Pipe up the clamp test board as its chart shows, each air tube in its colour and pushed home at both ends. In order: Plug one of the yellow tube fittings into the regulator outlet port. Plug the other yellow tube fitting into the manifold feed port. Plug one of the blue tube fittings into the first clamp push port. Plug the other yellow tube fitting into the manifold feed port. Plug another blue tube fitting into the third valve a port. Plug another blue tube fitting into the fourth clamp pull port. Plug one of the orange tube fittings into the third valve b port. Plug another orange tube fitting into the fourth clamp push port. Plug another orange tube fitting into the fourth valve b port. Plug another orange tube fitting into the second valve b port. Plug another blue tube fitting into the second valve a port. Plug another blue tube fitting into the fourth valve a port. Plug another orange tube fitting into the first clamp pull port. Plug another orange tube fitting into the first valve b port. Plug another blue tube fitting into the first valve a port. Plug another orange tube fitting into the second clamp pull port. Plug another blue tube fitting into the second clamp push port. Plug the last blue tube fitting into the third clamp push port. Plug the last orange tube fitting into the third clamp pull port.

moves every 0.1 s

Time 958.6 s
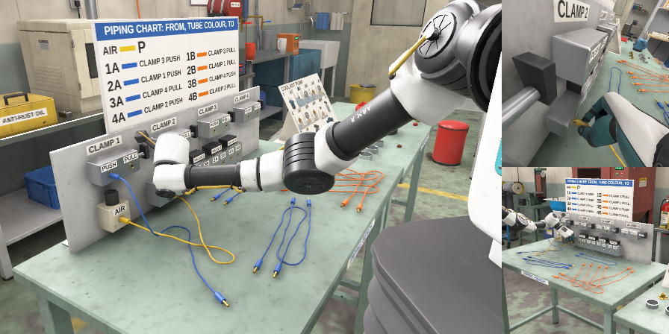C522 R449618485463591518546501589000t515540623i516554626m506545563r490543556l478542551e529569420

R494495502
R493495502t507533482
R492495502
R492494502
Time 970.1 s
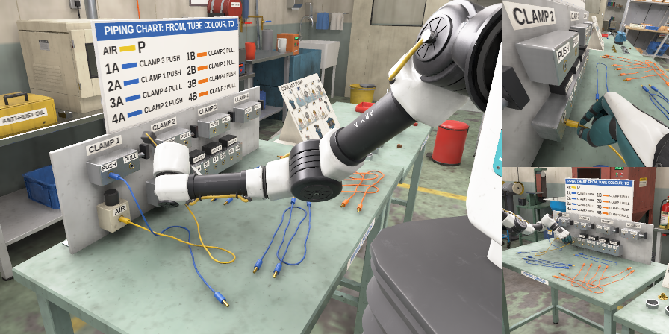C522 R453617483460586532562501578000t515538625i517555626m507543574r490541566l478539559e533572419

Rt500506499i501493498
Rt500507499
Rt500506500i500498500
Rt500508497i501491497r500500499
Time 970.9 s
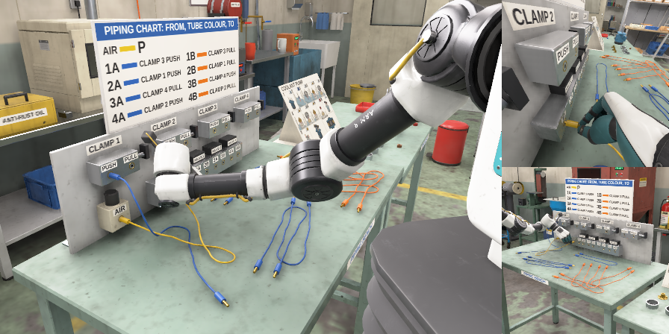C522 R453617483460586532562501578000t515540625i516553626m507543571r490541563l479540557e533572419

Rm500500497l500500498
Rm500500497r500500497l500500498
Rm500500497l500500498
Rm500500497r500501497l500501498
Rm500500497r500501497l500501498
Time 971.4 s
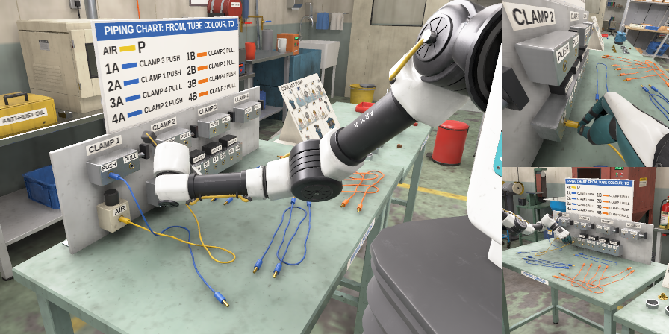C522 R453617483460586532563501578000t515540625i516553626m507544566r490541559l479540554e533572419

R500499498m500500497l500501498
Rm500501498r500501498l500501498
Rm500501498
Rm500501499
Rr499501499
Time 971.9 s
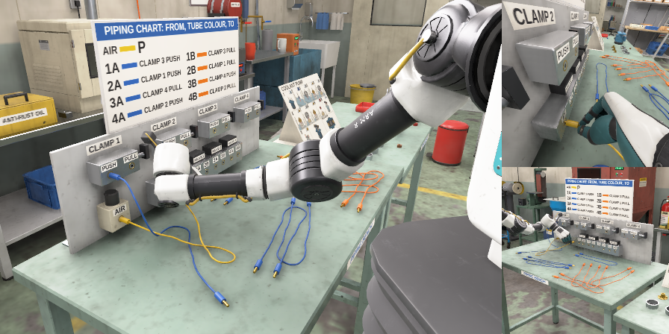C522 R453617482460586532563501578000t515540625i516553626m507545563r490542556l478542551e532572419

R500498499
R499498500
R497498501
R496499501
R495498501
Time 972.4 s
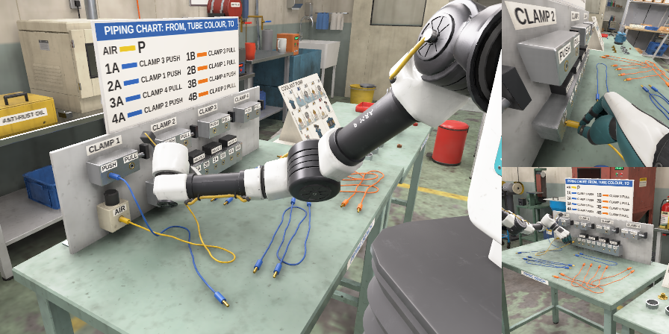C522 R453617483460586532563500578000t515540625i516553626m507545563r489543556l478542551e531571418

R494498501
hold
hold
R495498501
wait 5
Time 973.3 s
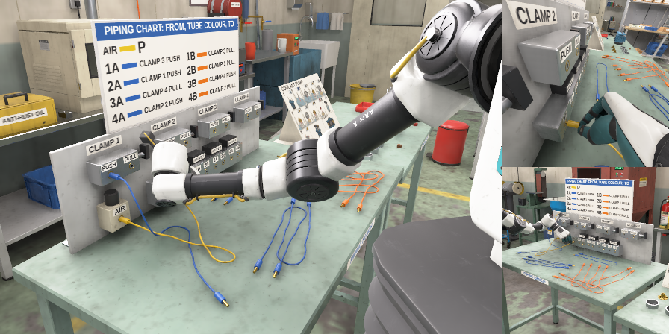C522 R453617483460586531563500578000t515540625i516553626m507545563r489543556l478542551e530571418

hold
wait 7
R493498502
R492498502
R492497502
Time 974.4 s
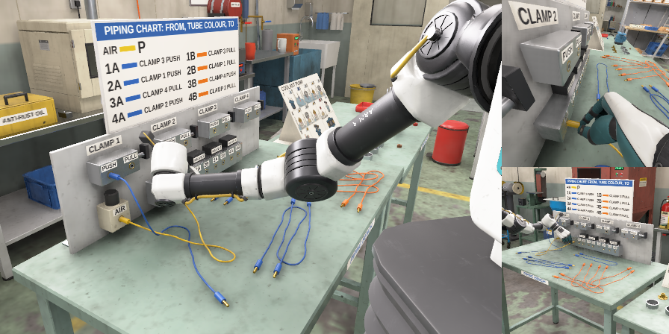C522 R452617483460586531563501578000t515540625i516553626m507545563r489543556l478542551e529571418

R493497501
hold
hold
R493497501
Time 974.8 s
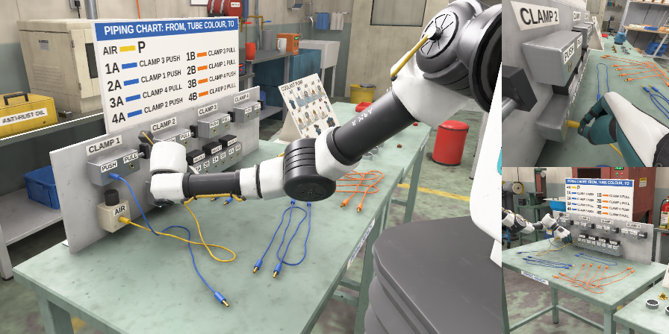C522 R452617483461586531563501578000t515540625i516553626m507545563r489543556l478542551e529571417

hold
R492497502
hold
R492497502
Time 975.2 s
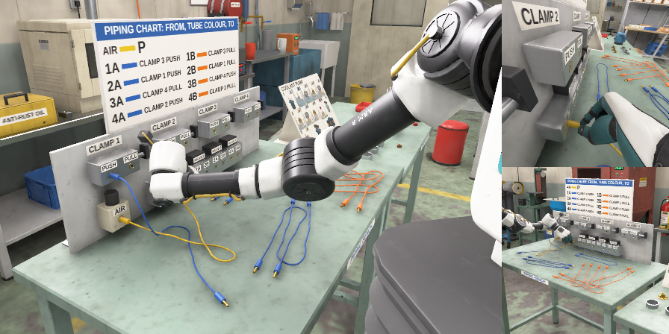C522 R452617483461586531563500578000t515540625i516553626m507545563r489543556l478542551e528570417

hold
hold
R493497501
R495497500
R497498500
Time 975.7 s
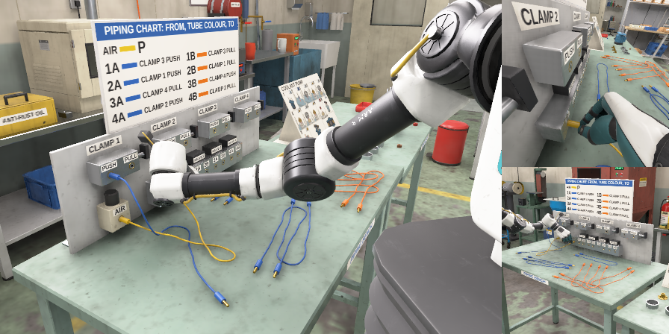C522 R452617483461586531563501578000t515540625i516553626m507545563r489543556l478542551e528571417

R498498500
R499498499
R500498499
R501498499
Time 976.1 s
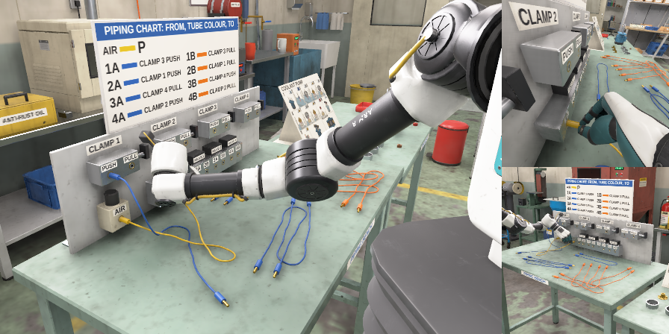C522 R452617483460586531563501578000t515540625i516553626m507545563r489543556l478542551e530571418

R501498498
hold
hold
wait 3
R502499499t503528487i505472486
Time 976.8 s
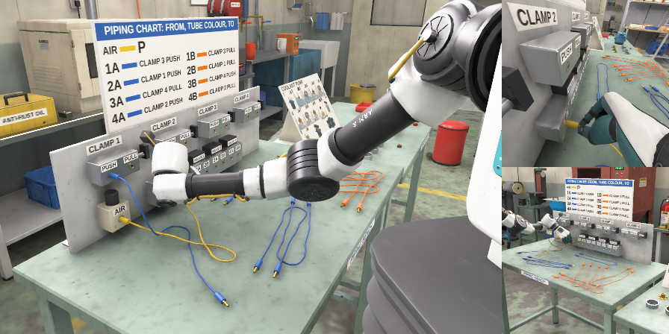C522 R452617483460586532563501578000t515540625i516553626m507545563r489543556l478542551e531571419

R503499498t502520492i504479491
R503499498t502515495i503484494r500501499
R503499498
Rt502518493i503481492
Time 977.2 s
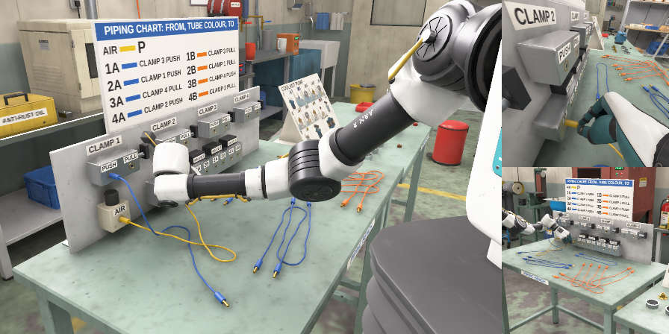C522 R453617483459586532562501578000t516540625i518554626m507545563r490543556l478542551e532572419

Rt501521491i502478490
Rt501524490i503475489
Rt503526488i505472487
Rt503529487i505470485
Rt503526488i505474487m500500501r500499501
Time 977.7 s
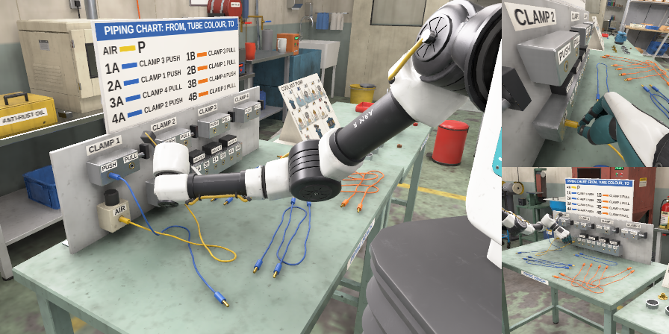C522 R453617483459586532562501578000t515540625i517553626m507545563r490543556l478542551e532572419

Rt501511495i502489495m500499505r500498504l501498502
R502499499t500494499i499509500m500499509r500498507l500499504
Rt500488500i498514500m500501507r500498508l500498505
Rt500486500i498513499m500500506r500499503l500499504
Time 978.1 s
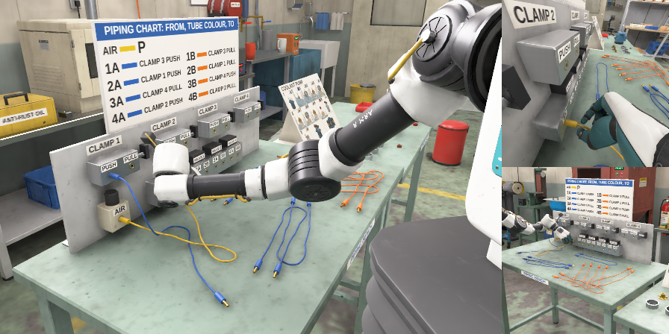C522 R453618483460586531562501578006t515533624i515562626m507545571r490540563l478540556e532572419

Rt500490500r500500502l500500502
Rt500497500i500502500r500500502l501500502
hold
Rt500501500i500499500r500500502
Rl500500502
